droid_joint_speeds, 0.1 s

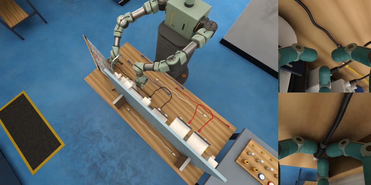R joints 73 35 -107 63 88 -77 73, 594 -383 7, 12 -33 -94, 97 -15 18, 16, tips 0 -20 133, 9 6 133, -16 7 132. L joints 87 2 -115 64 112 -93 84, 587 57 106, 12 28 -95, -98 17 -7, 24, tips 0 20 133, 18 -10 133, -17 -10 133. Torso joints 388. Base. Camera 909 418 1301, -20 -26 -94, -70 71 -5

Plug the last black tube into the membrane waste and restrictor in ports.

[0.18, 0.18, -0.02, 0.42, 0.05, -0.23, 0.25, 0.90, 0.000, 0.000, 0.000, 0.016, 0.006, 0.002, 0.000, 0.000, 0.000, 0.02, 0.02, -0.01, 0.06, -0.01, 0.01, 0.04, 0.83, 0.000, 0.000, 0.000, 0.000, 0.000, 0.000, 0.000, 0.000, 0.000, 0.001, 0.000, 0.000, 0.00]
